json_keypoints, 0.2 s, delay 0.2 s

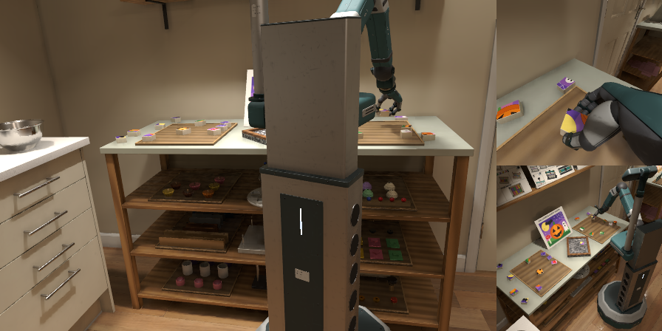R 668 33 80, 29 53 -80, 67 -71 -22, 39, tips 15 19 125, 21 73 125, 4 74 125. Base. Camera -1020 -471 402, 76 57 -31, 58 -81 -6
{"arm": {"points": [633.0, -30.0, 175.4, 647.9, 54.2, 86.1, 688.0, 12.2, 73.0], "thumb": [15.2, 18.7, 124.5], "index": [21.2, 72.7, 125.5], "middle": [4.1, 73.6, 125.1]}, "base": [0.0, 0.0, 0.000]}

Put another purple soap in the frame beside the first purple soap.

{"arm": {"points": [567.9, 79.3, 170.6, 575.5, 167.8, 86.8, 608.2, 140.4, 72.9], "thumb": [15.9, 27.3, 123.4], "index": [21.0, 66.8, 124.5], "middle": [4.2, 71.0, 124.4]}}
